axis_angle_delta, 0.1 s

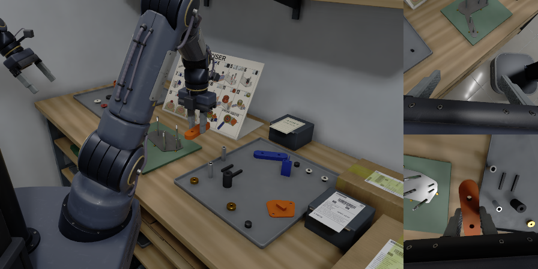R 389 -368 140, -1 0 -100, -54 -84 1, 30. L 538 171 225, -2 -57 -82, -100 4 0, 110. Base. Camera -522 -411 607, 88 3 -47, 3 -100 0

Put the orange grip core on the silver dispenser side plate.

right position: 2.0 4.3 -0.2; rotation: 0.04 -0.04 -1.00 7.0; gripper: 2.0
left position: 0.0 0.0 0.0
base: 0.0 0.0 0.0
